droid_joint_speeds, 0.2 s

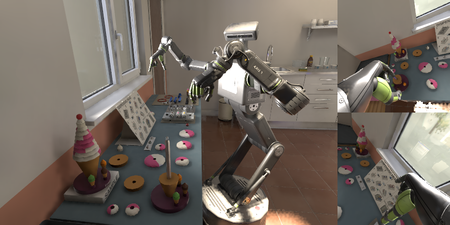R joints 93 68 -53 98 89 -91 28, 475 -340 442, -1 18 -98, 99 10 1, 72, tips 15 -12 123, 15 106 124, 6 43 75, -10 40 66, -22 39 60. L joints 77 68 -38 100 84 -93 27, 475 356 410, -1 -18 -98, -100 7 0, 27, tips 15 -18 124, 15 -76 125, 6 -43 74, -10 -41 66, -22 -39 60. Torso joints 446. Base. Camera 824 1059 648, -27 -90 -35, -95 30 -4

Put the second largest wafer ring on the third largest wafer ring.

[-0.02, 0.06, 0.02, 0.02, 0.04, 0.02, -0.03, 0.26, 0.000, 0.000, 0.000, 0.000, 0.000, 0.000, 0.000, 0.000, 0.000, 0.000, 0.000, 0.000, 0.000, 0.000, 0.000, 0.03, 0.00, 0.00, 0.07, 0.00, -0.03, 0.06, 0.72, 0.000, 0.000, 0.000, 0.000, 0.000, 0.000, 0.000, 0.000, 0.000, 0.000, 0.000, 0.000, 0.000, 0.000, 0.000, 0.000, 0.078, 0.177, 0.45]
